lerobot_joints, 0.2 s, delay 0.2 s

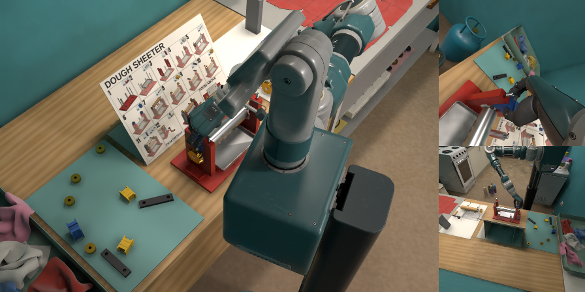R joints 88 97 -126 126 97 -21 -72, 351 -276 160, 35 -7 -94, 27 96 3, 22, tips 16 27 124, 23 64 125, 7 64 125, -10 43 56, -22 42 51. Torso joints 842. Base. Camera -39 460 1220, 25 -55 -80, -91 -41 0
{"j1.pos": 88.4, "j2.pos": 97.4, "j3.pos": -125.8, "j4.pos": 125.6, "j5.pos": 96.9, "j6.pos": -21.1, "j7.pos": -71.7, "grip.pos": 23, "thumb_x.pos": 15.7, "thumb_y.pos": 26.7, "thumb_z.pos": 124.3, "index_x.pos": 23.0, "index_y.pos": 64.1, "index_z.pos": 125.3, "middle_x.pos": 6.6, "middle_y.pos": 64.2, "middle_z.pos": 124.8, "ring_x.pos": -9.9, "ring_y.pos": 42.9, "ring_z.pos": 55.5, "little_x.pos": -21.8, "little_y.pos": 41.7, "little_z.pos": 50.6, "t1.pos": 842.2, "forward.pos": 0.0, "left.pos": 0.0, "turn_left.pos": 0.0}

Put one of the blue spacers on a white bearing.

{"j1.pos": 87.3, "j2.pos": 95.9, "j3.pos": -126.9, "j4.pos": 124.6, "j5.pos": 96.3, "j6.pos": -18.7, "j7.pos": -71.6, "grip.pos": 8, "thumb_x.pos": 17.3, "thumb_y.pos": 42.7, "thumb_z.pos": 120.1, "index_x.pos": 23.0, "index_y.pos": 55.1, "index_z.pos": 122.3, "middle_x.pos": 6.1, "middle_y.pos": 56.7, "middle_z.pos": 122.0, "ring_x.pos": -10.0, "ring_y.pos": 43.1, "ring_z.pos": 55.2, "little_x.pos": -21.1, "little_y.pos": 40.9, "little_z.pos": 51.4, "t1.pos": 842.2, "forward.pos": 0.0, "left.pos": -0.2, "turn_left.pos": 0.0}
